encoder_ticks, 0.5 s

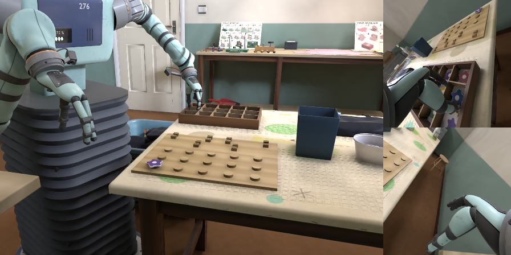R joints 23 15 -7 140 68 -148 82, 419 -196 171, 0 0 -100, 100 0 0, 81, tips 13 -10 103, 18 89 104, 3 89 105. L joints -63 59 22 126 88 -24 -20, 181 442 47, -1 -6 -100, -98 20 0, 27, tips 12 -13 104, 13 -66 105, 6 -38 53. Torso joints 195. Base. Camera 936 -476 364, -61 73 -32, 77 64 0
2310,2224,1968,3637,2821,359,2980,81,13,-10,103,18,89,104,3,89,105,1332,2724,2300,3484,3053,1780,1824,27,12,-13,104,13,-66,105,6,-38,53,195,0,0,2048

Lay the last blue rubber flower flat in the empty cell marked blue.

2310,2225,1967,3635,2818,363,2978,81,13,-10,103,18,89,104,3,89,105,1331,2706,2337,3513,3039,1724,1882,28,12,-11,104,13,-66,105,6,-37,57,196,0,0,2048
